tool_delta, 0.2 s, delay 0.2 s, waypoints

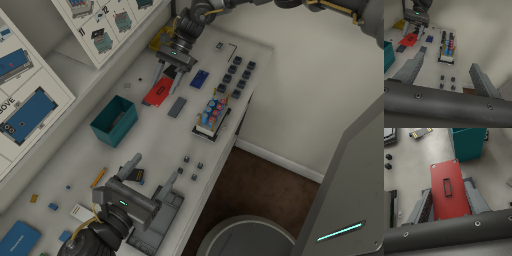R -77 666 550, -41 62 -67, -86 -1 51, 57. L -70 548 221, 47 20 86, 88 0 -47, 82. Base. Camera 1585, 2 86 51, 100 -2 0

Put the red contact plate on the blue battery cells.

R528440468501500500491 L501500500500501500500 B500500501
